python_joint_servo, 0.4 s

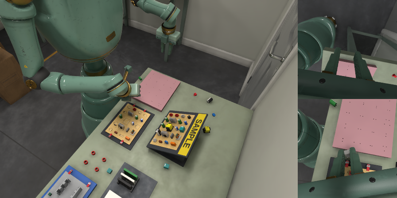R joints -2 15 -23 105 71 -96 118, 301 -74 869, 0 55 -83, 90 36 24, 12. L joints 0 27 -21 119 73 -131 -12, 301 240 907, 0 0 -100, 100 0 0, 30. Torso joints 472. Base. Camera 650 -555 1585, -30 54 -79, 86 51 1
right.servo_j([-0.039, 0.261, -0.407, 1.833, 1.241, -1.670, 2.056])
right.gripper.move(0.012)
left.servo_j([-0.005, 0.479, -0.363, 2.071, 1.276, -2.288, -0.201])
left.gripper.move(0.030)
torso.move(0.472)
base.move(0.000, 0.000, 0.000)

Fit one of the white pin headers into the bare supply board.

right.servo_j([-0.055, 0.321, -0.465, 1.932, 1.097, -1.692, 1.969])
right.gripper.move(0.009)
